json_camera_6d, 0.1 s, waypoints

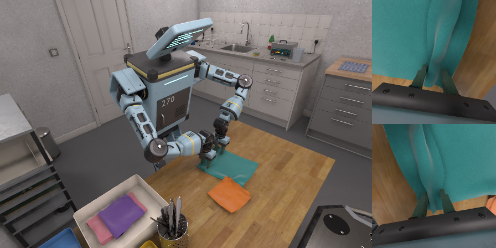R 120 248 1234, 5 84 54, 77 32 -55, 30. L 221 177 1337, 4 84 54, -77 -32 56, 36. Base. Camera 1651, -4 -84 -54
{"right": {"position": [0.120, 0.248, 1.234], "rotation": [0.636, -0.443, 0.631, 0.770, 0.316, -0.554], "gripper": 0.030}, "left": {"position": [0.221, 0.177, 1.337], "rotation": [-0.640, 0.441, -0.629, -0.767, -0.319, 0.557], "gripper": 0.036}, "base": [0.000, 0.000, 0.000]}

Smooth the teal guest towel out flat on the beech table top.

{"right": {"position": [0.119, 0.249, 1.236], "rotation": [0.641, -0.440, 0.629, 0.766, 0.315, -0.560], "gripper": 0.026}, "left": {"position": [0.221, 0.179, 1.338], "rotation": [-0.642, 0.441, -0.627, -0.766, -0.321, 0.557], "gripper": 0.032}, "base": [0.000, 0.000, 0.000]}
